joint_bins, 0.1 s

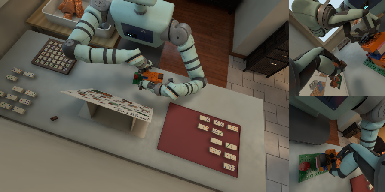R joints 107 27 -72 111 130 -74 -16, 310 106 867, 9 -4 -100, -75 66 -9, 9, tips 15 24 91, 15 55 91, 6 36 60. L joints 41 49 -9 121 134 -91 -9, 421 120 869, -10 -42 -90, 1 91 -42, 4, tips 15 -27 104, 15 -50 105, 6 -38 53. Torso joints 122. Base. Camera 777 199 1597, -39 -6 -92, -30 95 6

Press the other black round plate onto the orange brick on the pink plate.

124 129 131 127 133 128 123 27 128 128 128 128 128 128 128 128 129 128 128 128 128 128 128 128 0 128 128 128 128 128 128 128 128 128 128 128 128 128
